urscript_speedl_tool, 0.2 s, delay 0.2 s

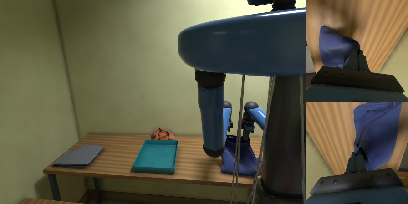R 547 566 1111, 1 97 25, -18 24 -95, 4. L 424 560 1137, 8 97 23, 16 -24 96, 6. Base. Camera 746, -2 25 97, 100 7 0

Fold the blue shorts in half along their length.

speedl(in_tool([-0.002, -0.051, 0.086, -0.14, -0.03, 0.01]), a=5) # right
rq_move(255) # right
speedl(in_tool([0.004, 0.048, 0.096, 0.17, -0.01, 0.00]), a=5) # left
rq_move(242) # left
set_base([0.000, 0.000, 0.00])
